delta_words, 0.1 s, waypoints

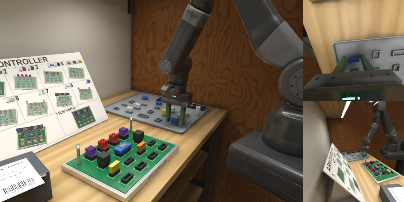R 106 348 806, -1 100 0, -85 -1 53, 47. Base. Camera 375, 1 32 95, 100 -4 0

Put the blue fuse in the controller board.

R right 0 cw 1 close 40 B500499500
